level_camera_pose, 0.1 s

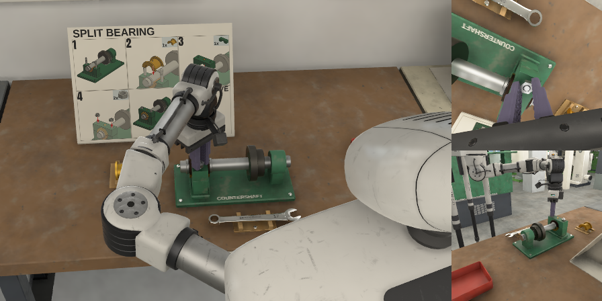R -32 907 933, 0 100 0, -71 0 -70, 16. Camera 1908, 2 68 73, 100 -3 0
R492727483500600500429500430016

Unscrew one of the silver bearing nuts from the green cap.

R492727483500600500471500404000
